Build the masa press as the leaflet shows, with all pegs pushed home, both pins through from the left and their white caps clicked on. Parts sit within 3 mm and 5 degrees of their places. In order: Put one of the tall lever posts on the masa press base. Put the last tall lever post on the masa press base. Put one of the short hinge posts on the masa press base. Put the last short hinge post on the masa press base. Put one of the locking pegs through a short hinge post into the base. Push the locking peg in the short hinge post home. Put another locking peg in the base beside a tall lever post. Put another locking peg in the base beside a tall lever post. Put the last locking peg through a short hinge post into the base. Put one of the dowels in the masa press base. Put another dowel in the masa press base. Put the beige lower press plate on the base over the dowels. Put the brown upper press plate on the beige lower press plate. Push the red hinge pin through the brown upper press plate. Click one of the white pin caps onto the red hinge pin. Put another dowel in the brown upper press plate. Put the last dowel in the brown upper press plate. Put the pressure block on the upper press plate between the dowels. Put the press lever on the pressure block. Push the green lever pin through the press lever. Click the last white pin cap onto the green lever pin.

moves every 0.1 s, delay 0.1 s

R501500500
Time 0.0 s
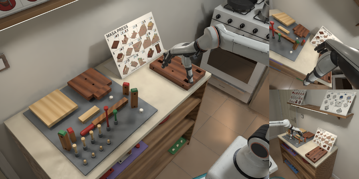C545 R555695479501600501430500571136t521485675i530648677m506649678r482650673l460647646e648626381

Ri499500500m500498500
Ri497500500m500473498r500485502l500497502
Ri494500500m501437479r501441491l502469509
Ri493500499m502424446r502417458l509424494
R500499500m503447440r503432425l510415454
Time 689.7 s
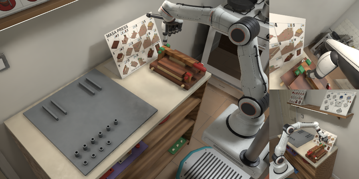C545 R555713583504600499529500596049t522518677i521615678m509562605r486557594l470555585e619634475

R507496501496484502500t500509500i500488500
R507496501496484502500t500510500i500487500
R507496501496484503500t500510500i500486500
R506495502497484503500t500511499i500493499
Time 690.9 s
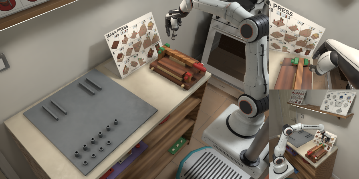C545 R560711588503599488454512588014t521541676i522590678m509562606r486557594l469556585e628633479

R503499506499483504500i499504501m500500501r500500501
R503500505499484503500
R503500505499484503500
R503500505498484503500t500499500
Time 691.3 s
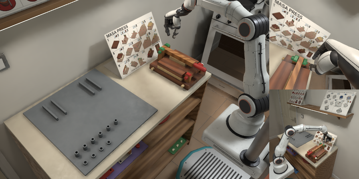C545 R561711591502599488433510573012t521543676i522590678m509562606r486557594l470556585e628636485

R503501505498483503500
R503501506499483503500
R503500505499483503500
R503500505498483502500
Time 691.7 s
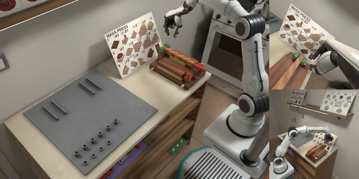C545 R562712593502599487416508554013t521542676i522591678m509562606r486557594l470556585e628640494

R503501505498484502500
R502503506498483502500
R499506505498483503500
R494510504498483503500
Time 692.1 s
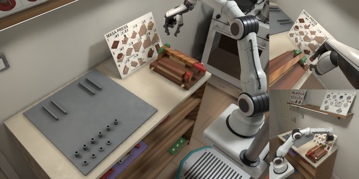C545 R563713596503599486405507530013t521542676i522591678m509562606r486557594l470556585e626649504

R492512504498484503500
R490513504498484503500
R490514504499483503500
R490516503499484502500
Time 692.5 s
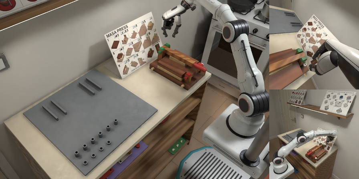C545 R559718599502599485400503505013t521542676i522591678m509562606r486557594l470556585e622663516

R492520500498487502500
R494526498498490502500
R497532495499495501500
R500533493
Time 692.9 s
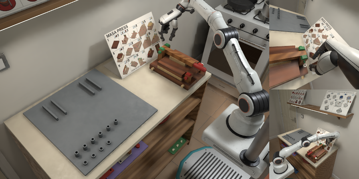C545 R556728599502599484401500487013t521542676i522591678m509562606r486557594l470556585e620674522

R501527493500500500500
R502520495
R501508497
R501502498
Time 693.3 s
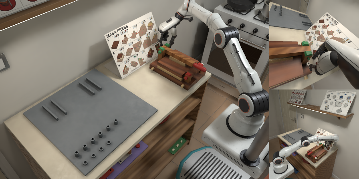C545 R556739597502599483401500486013t521542676i522591678m509562606r486557594l470556585e620671520

hold
R500499499
hold
R500501499
R500503498
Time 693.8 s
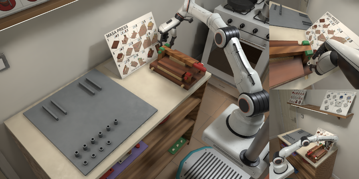C545 R556739597502599484401500486013t521542676i522591678m509562606r486557594l470556585e620671520

R499506497
R499507497
R500509497
R501510497
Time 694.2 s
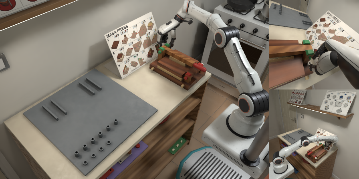C545 R556742596502599483401500486013t521542676i522591678m509562606r486557594l470556585e620670520

R501510497
R500509497
R500509497
R500509497
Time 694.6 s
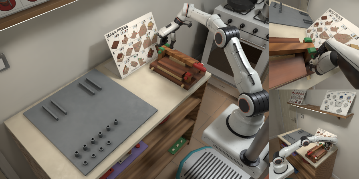C545 R556747595502599483401500486013t521542676i522591678m509562606r486557594l470556585e620670520

R501506499
R501504499
hold
hold
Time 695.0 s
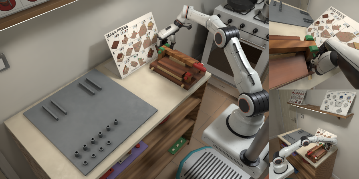C545 R556750595502599483401500486013t521542676i522591678m509562606r486557594l470556585e620670520

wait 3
R500499498
R499499498
Rt501500500
hold
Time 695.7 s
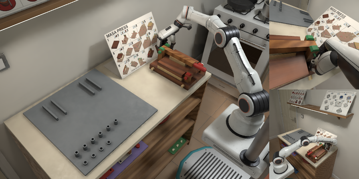C545 R555750595502599484401500486013t521542676i522591678m509562606r486557594l470556585e620670520

hold
Rt500504500i501495500
hold
Rt500504500i501494500
Rt500499500i500495500
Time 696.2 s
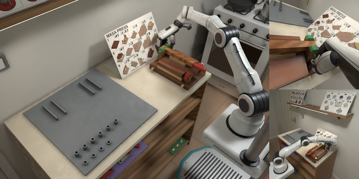C545 R555750595502599484401500486008t522545677i523586678m509562606r486557594l470556585e620670520

Ri500495500
Rt500505499i500495499m500500499r500500499l500500499
Rt501516496i502489496m500500496r500500496l500500497
Rt502524493i503482493m500499495l501500496
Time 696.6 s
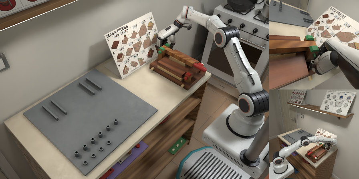C545 R555750595502599484401500486006t522545677i522583678m509562604r486557593l470556584e620670520

Rt502523493i504480492m500500495r500500496l501501496
Rt502523493i504479492m500500495r500500496l501501496
Rm500500495r500500496l501501496
Rm500500496r500501496l500501497
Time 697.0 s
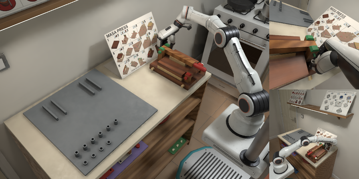C545 R555750595502599484401500486004t522547676i524582678m509562598r486557587l470557578e620670520

Rm500500496r500501496l500501497
Rm500500496r500501496l500501497
Rm500500496r500501496l500501497
Rm500501496l500501497
